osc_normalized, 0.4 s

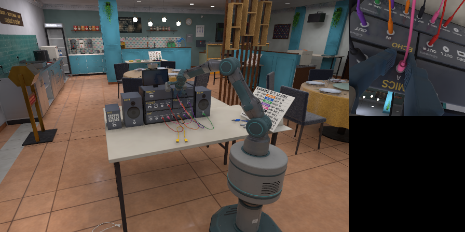R 647 390 1040, 64 7 -77, -12 99 0, 23. Base. Camera -1019 755 1511, 91 -19 -36, -21 -98 -1

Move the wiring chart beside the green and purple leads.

[-0.006, 0.000, 0.001, 0.000, 0.000, 0.000, 0.37, 0.000, 0.000, 0.000]
